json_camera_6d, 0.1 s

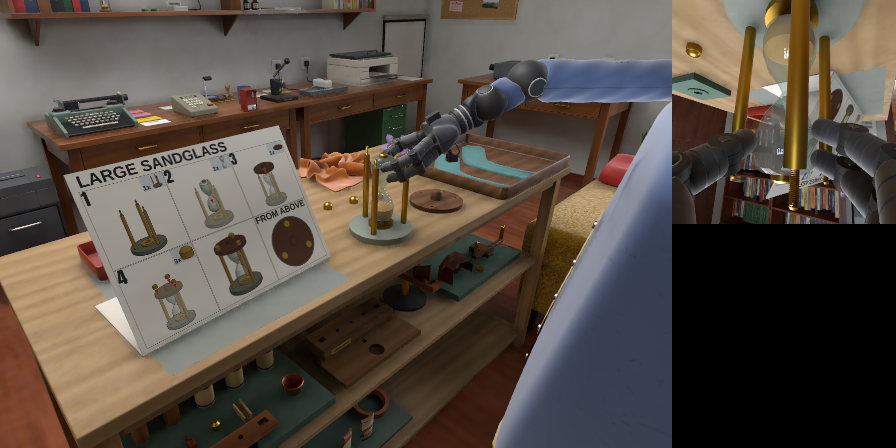R 117 -133 1016, -85 52 5, 21 43 -88, 49, tips 0 -36 176, 15 34 178, -15 36 178. Base. Camera 493, -1 -90 -44
{"arm": {"position": [0.117, -0.133, 1.016], "rotation": [0.482, 0.737, 0.473, 0.212, 0.426, -0.879], "gripper": 0.049, "thumb": [0.000, -0.036, 0.176], "index": [0.015, 0.034, 0.178], "middle": [-0.015, 0.036, 0.178]}, "base": [0.000, 0.000, 0.000]}

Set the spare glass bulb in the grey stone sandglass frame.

{"arm": {"position": [0.117, -0.131, 1.016], "rotation": [0.481, 0.738, 0.474, 0.212, 0.426, -0.879], "gripper": 0.034, "thumb": [0.000, -0.022, 0.173], "index": [0.015, 0.024, 0.175], "middle": [-0.015, 0.025, 0.175]}, "base": [0.000, 0.000, 0.000]}
